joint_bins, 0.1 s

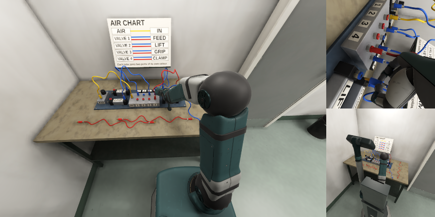R joints -18 18 120 -21 -68, 642 161 949, 75 -34 -57, 42 91 0, 1, tips 17 34 106, 19 56 110, 6 45 62. Torso joints 524. Base. Head 0 49. Camera 18 172 1473, 66 0 -75, -1 -100 0

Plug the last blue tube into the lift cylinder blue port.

128 130 128 126 128 0 128 128 128 128 128 128 128 128 128 128 128 128 128 128 128
